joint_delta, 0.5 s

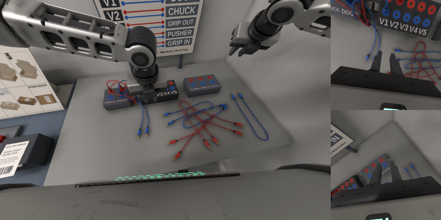R joints 98 64 -92 115 63 -79 -112, 509 -302 227, 55 -15 -82, -26 -97 0, 24. L joints 101 21 -105 114 87 -77 -79, 375 37 133, 14 2 -99, 14 -99 0, 23. Torso joints 425. Base. Head -3 57. Camera 110 -4 464, 54 -3 -84, -6 -100 0

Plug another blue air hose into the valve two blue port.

R501500500500500499500500 L413590517463712441219500 B500500500 E500499
